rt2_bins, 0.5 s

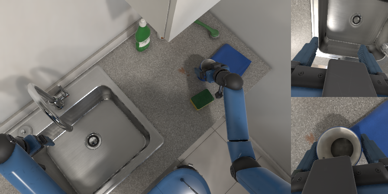R 539 -538 974, 57 -26 -78, -42 -91 0, 94. L 683 216 1152, 0 0 -100, 0 -100 0, 94. Camera 417 -33 1978, 20 -19 -96, -66 -75 1

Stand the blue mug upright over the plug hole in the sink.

0 133 126 122 128 128 128 0 128 128 128 128 128 128 0
